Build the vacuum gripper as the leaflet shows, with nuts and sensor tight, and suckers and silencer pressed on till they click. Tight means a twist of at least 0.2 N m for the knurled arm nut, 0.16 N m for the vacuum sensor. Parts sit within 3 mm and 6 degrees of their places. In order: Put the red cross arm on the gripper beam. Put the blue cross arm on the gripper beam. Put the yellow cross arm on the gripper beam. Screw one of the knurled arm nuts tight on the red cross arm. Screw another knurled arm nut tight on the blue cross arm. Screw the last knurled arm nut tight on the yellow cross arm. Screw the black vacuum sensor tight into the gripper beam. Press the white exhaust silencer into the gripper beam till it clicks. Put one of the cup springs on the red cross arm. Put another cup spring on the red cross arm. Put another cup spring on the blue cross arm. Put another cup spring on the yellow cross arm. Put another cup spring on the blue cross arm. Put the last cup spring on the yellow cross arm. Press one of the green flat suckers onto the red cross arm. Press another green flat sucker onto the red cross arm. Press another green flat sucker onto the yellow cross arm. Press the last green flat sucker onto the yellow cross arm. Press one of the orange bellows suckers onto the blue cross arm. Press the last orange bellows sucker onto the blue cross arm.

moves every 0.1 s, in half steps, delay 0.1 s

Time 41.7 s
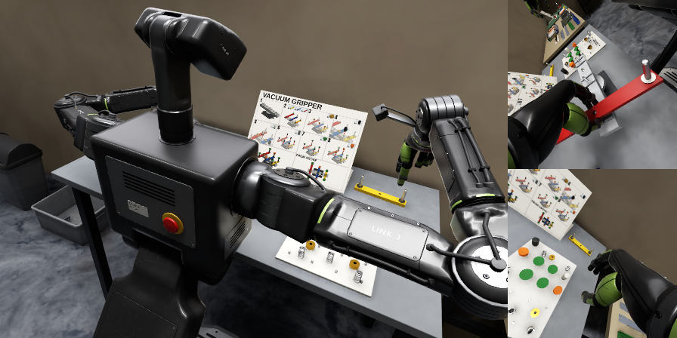C532 R596600410500600500545500589045t515517624i524577626m506577626r490540566l478539559e581581319 L463636475500600499411500546024t515474624i524434625m506434625r490457556l478459551e371601477

L499508498
L498510501
L500508500
L500506500
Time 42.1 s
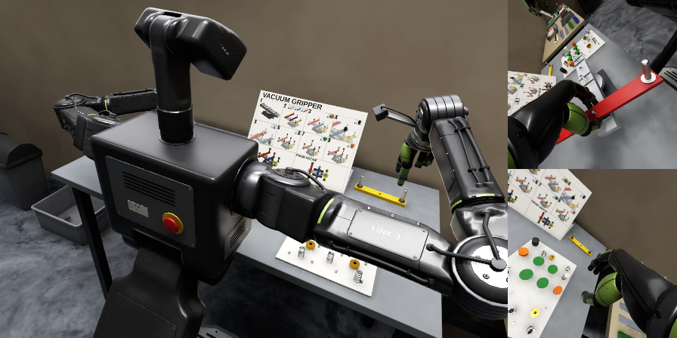C532 R596600410500600500545500589045t515517624i524577626m506577626r490540566l478539559e581581319 L463639475500600499411500546024t515474624i524434625m506434625r490457556l478459551e371601476

L499504498
hold
hold
hold
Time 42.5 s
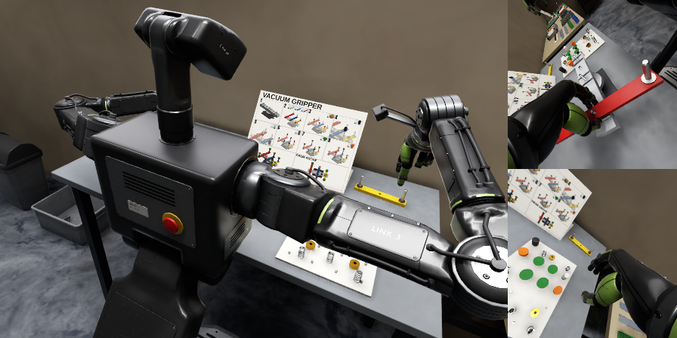C532 R596600410500600500545500589045t515517624i524577626m506577626r490540566l478539559e581581319 L463640475500600500411500546024t515474624i524435625m506434625r490457556l478459551e370602476

L498498501500498500500
hold
hold
E509502
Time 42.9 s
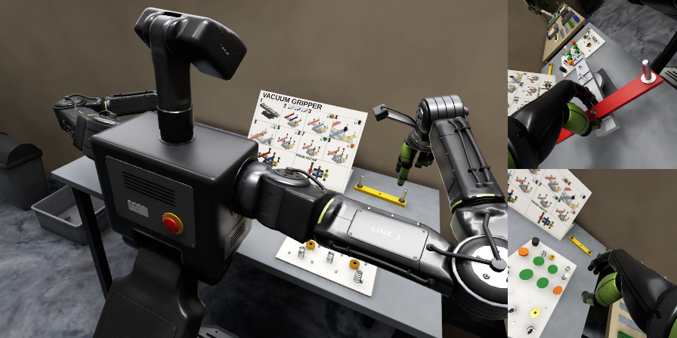C532 R596600410500600500545500589045t515517624i524577626m506577626r490540566l478539559e581581319 L463640475500600499411500545024t515474624i524434625m506434625r490457556l478459551e370602476

E533507
E565514
E594520
E607523
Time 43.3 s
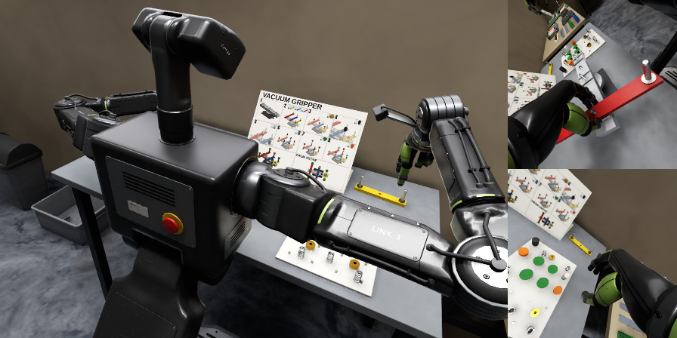C532 R596600410500600500545500589045t515517624i524577626m506577626r490540566l478539559e581581319 L463640475500600499411500545024t515474624i524434625m506434625r490457556l478459551e370602476

E599521
E571515
hold
R498498500
